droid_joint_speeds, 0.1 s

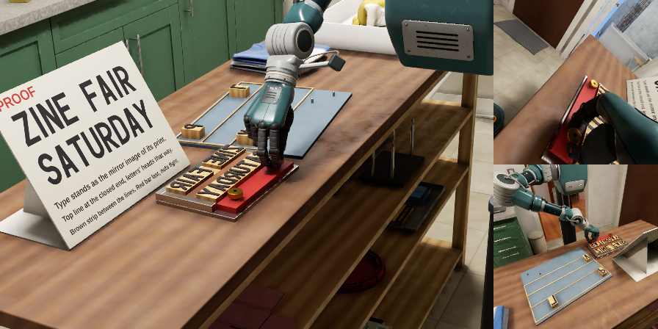R joints 86 42 -123 119 81 -25 -19, 359 -7 35, 0 0 -100, -3 100 0, 17, tips 11 32 124, 23 63 124, 6 63 125, -10 43 56, -22 42 51. Torso joints 781. Base. Camera -291 1236 664, 45 -79 -41, -88 -48 -5

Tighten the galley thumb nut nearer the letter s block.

[0.00, -0.01, 0.00, -0.01, 0.00, 0.00, 0.01, 0.99, 0.000, 0.000, 0.000, 0.000, 0.000, 0.000, 0.000, 0.000, 0.000, 0.000, 0.000, 0.000, 0.000, 0.000, 0.000, 0.002, 0.000, 0.000, 0.00]
